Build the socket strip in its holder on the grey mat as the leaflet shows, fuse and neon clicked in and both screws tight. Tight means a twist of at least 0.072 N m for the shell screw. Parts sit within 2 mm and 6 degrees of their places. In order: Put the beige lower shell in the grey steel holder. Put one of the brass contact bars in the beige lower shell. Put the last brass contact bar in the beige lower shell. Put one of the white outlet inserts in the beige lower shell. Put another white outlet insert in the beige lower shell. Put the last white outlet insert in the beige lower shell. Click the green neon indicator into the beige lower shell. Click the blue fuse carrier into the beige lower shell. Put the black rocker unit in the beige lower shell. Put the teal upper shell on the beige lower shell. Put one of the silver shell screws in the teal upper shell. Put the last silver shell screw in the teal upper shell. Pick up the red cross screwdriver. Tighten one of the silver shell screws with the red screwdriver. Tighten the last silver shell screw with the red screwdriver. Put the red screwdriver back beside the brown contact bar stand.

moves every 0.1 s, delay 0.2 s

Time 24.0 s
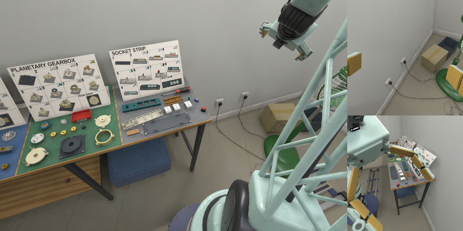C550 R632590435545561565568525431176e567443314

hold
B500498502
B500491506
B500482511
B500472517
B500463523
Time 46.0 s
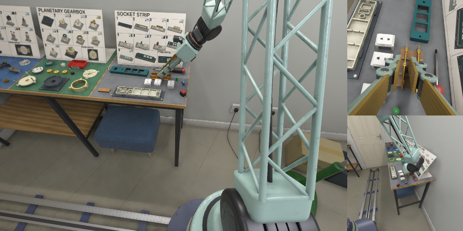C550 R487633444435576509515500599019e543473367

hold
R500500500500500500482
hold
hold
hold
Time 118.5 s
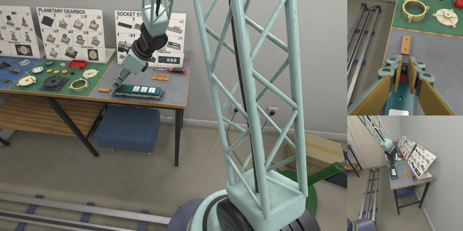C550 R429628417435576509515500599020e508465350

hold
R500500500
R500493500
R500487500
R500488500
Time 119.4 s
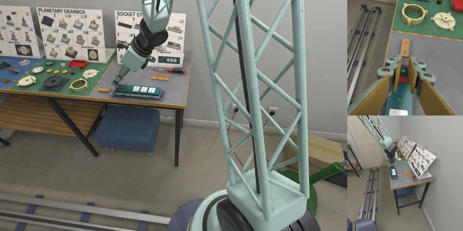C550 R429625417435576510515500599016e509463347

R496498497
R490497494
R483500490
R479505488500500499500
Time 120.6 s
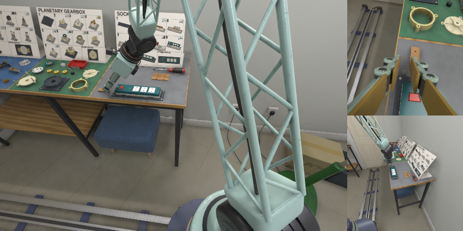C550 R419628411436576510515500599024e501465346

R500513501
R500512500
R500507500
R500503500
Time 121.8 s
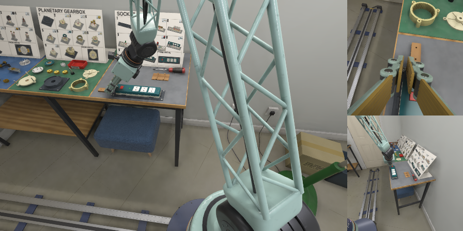C550 R419634411436576509515500599008e500468350

R500498500
R500491500
R501483500
R511476499
R523474499
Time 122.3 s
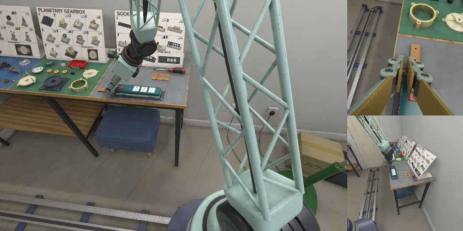C550 R419631411436576510515500599008e500467349

R538479499
R548489499
R552495500499499500500
R553497499
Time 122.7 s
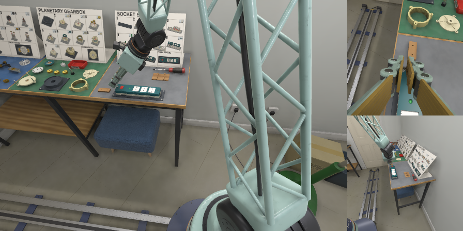C550 R430622411436576511515499599008e508460342

R554499499
R554500498
R554500499
R553501499
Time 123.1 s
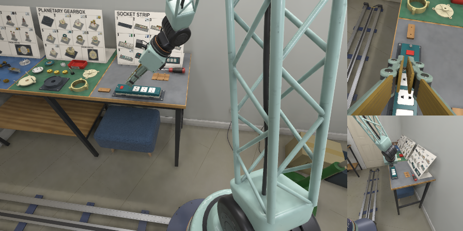C550 R452620410435575510515499599008e522457341

R552502499
R549504499
R536508499
R522512499
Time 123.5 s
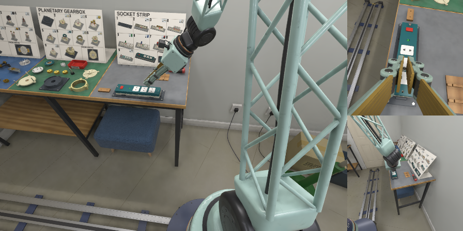C550 R474620409435575510515500599008e534455341

R509510500
R503504500
hold
hold
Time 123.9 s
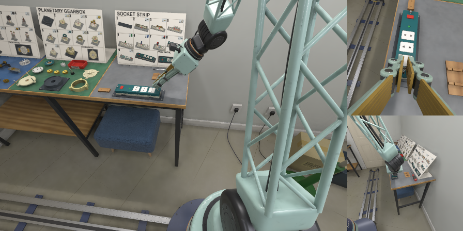C550 R482624409435576509514500599008e540456344

R501502501
R502504501
R502505501
R501505500
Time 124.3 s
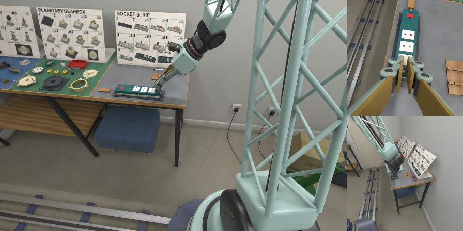C550 R483624409436576509514500599008e540456344

hold
hold
hold
hold
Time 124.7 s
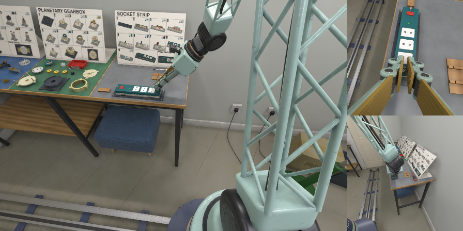C550 R483626409436576509514500599008e540457346

R500501500
hold
R500502500
R500503499
hold
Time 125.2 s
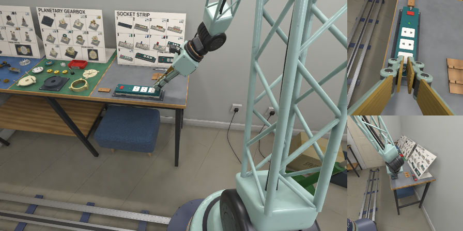C550 R483626409436576509514500599008e540457346

hold
hold
R500503500
R500505500
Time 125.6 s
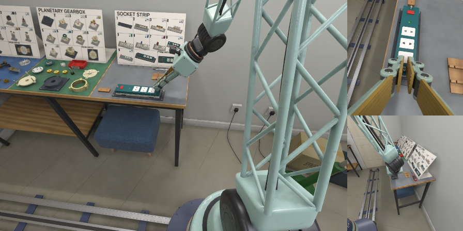C550 R483627409436576509514500599008e540458346

hold
R500501500
hold
hold
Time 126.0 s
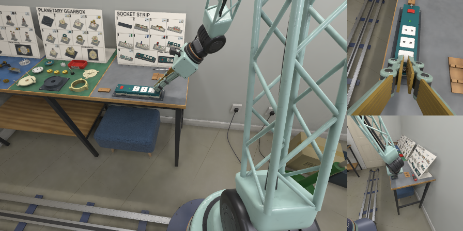C550 R483628409436576509514500599008e540459347

R500500500500500500515
R500500500500500500508
hold
hold
R499496500
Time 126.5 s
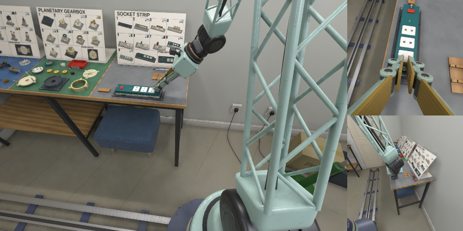C550 R483628409436576509514500599014e540459347

R500489500
R500487500
R500492500
hold
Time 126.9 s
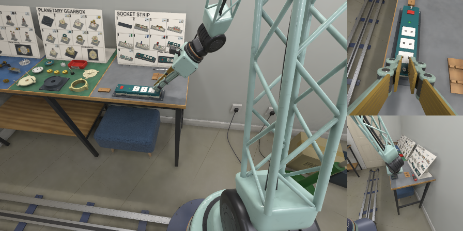C550 R483626409436576509514500599016e540457346

hold
hold
R505497508500500501530
R511494518500500502500
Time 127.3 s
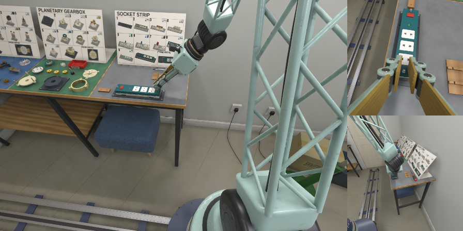C550 R483624409436576509514500599016e540456344

R519495531500501503500
R524497540501501504500
R528499547501501505500
R529499549501502505500
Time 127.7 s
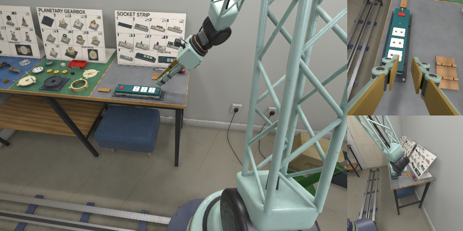C550 R489622418434574510515500599038e544458347

R529502551501502505500
R530503550502502505500
R530505550502503505500
R528506548502503505500
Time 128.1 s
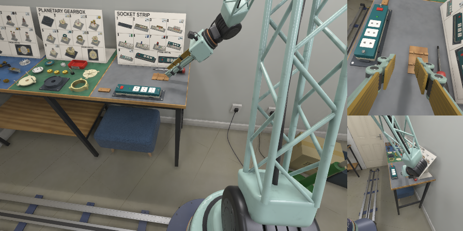C550 R501622438429570510516501599046e553466358

R523509541502503504500
R518512531502502503500
R510508517503502502500
hold
